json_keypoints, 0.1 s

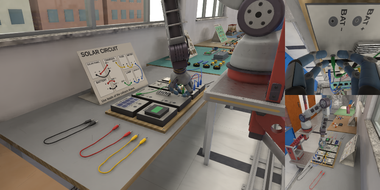R 494 -158 65, 5 -42 -91, 100 1 5, 22, tips 18 -20 131, 18 18 128, -18 18 147, -18 -18 146. Base. Camera 128 772 451, 51 -78 -37, -84 -54 -1
{"arm": {"points": [488.2, -107.7, 173.2, 473.1, -158.5, 63.5, 515.0, -158.1, 65.6], "thumb": [18.4, -19.6, 130.5], "index": [18.4, 18.3, 128.1], "middle": [-18.4, 18.2, 146.9], "ring": [-18.4, -18.0, 146.3]}, "base": [0.0, 0.0, 0.000]}

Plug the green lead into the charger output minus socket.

{"arm": {"points": [492.5, -112.5, 183.1, 473.1, -159.0, 72.1, 515.3, -158.6, 72.6], "thumb": [18.4, -20.5, 130.3], "index": [18.4, 17.4, 127.9], "middle": [-18.4, 18.4, 147.0], "ring": [-18.4, -18.1, 146.5]}}
